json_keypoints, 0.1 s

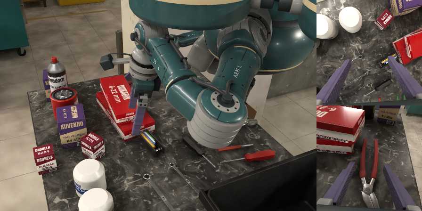R 452 -131 26, 52 66 -54, 78 -62 0, 61. L 235 295 204, 21 -5 -98, 49 -86 15, 80. Camera -33 851 669, 28 -77 -57, -93 -36 2
{"right": {"points": [388.9, -209.8, 91.5, 420.0, -105.6, 26.6, 483.3, -156.1, 26.3]}, "left": {"points": [210.1, 301.5, 321.3, 259.8, 252.5, 211.6, 210.5, 338.2, 196.6]}}

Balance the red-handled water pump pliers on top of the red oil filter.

{"right": {"points": [392.2, -204.7, 82.8, 423.4, -100.8, 17.6, 486.7, -151.4, 17.4]}, "left": {"points": [210.1, 301.5, 321.2, 259.8, 252.5, 211.6, 210.5, 338.2, 196.5]}}
